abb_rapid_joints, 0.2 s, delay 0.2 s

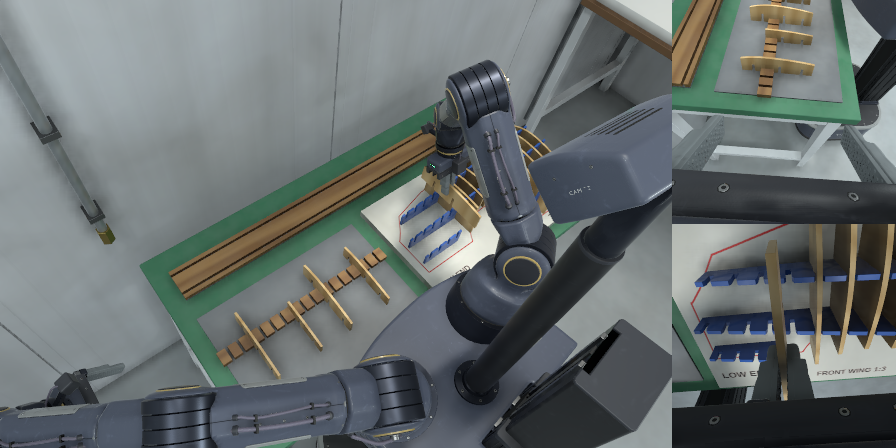R joints -20 43 -63 110 19 51 -38, 337 -366 134, -26 3 -97, -12 -99 0, 5. L joints 55 49 8 48 10 109 -142, 395 510 211, -9 -76 -64, -99 11 0, 110. Torso joints 507. Base. Camera -22 465 1191, 37 -42 -83, -69 -72 5
T_ROB_R: MoveAbsJ [-20.3,43.2,-62.6,109.7,18.5,50.9,-38.1], vmax, fine, tool0;
T_ROB_R: g_MoveTo 5.2;
T_ROB_L: MoveAbsJ [54.6,48.9,7.9,47.9,10.1,109.1,-142.1], vmax, fine, tool0;
T_ROB_L: g_MoveTo 110.0;
Set_torso [506.7];
Set_base [0.0,0.0,0.0];

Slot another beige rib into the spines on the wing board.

T_ROB_R: MoveAbsJ [-16.3,45.1,-60.1,108.9,19.7,48.5,-39.7], vmax, fine, tool0;
T_ROB_R: g_MoveTo 0.2;
Set_base [-0.1,0.0,0.0];
